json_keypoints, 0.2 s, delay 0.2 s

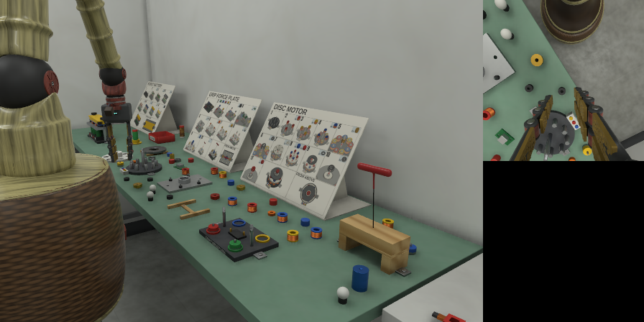R 268 434 99, 1 -1 -100, -93 37 -1, 40. Base. Camera 98 -934 449, 40 87 -28, 91 -42 -1
{"arm": {"points": [266.9, 435.6, 218.7, 295.7, 422.9, 99.0, 240.0, 445.4, 98.4]}, "base": [0.0, 0.0, 0.000]}

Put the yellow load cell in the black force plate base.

{"arm": {"points": [264.4, 543.2, 209.4, 294.4, 538.6, 89.5, 235.2, 549.1, 89.4]}}
